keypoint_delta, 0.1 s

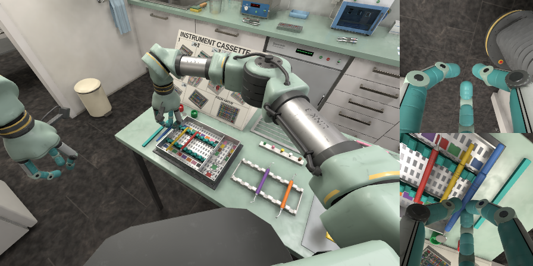R -108 485 468, 0 100 -1, -83 0 56, 4, tips 0 -15 147, 6 4 146, -6 4 146. L -361 419 249, 1 100 0, 99 -1 15, 20, tips 0 18 146, 16 -9 147, -15 -9 147. Base. Head -11 49. Camera 562, 0 75 66, 100 0 0

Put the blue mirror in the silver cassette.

R505509506497501505505501500t500505498i494496496m506496496 L500500500504500501495500499t500501501i499500500m500500500 B500500500
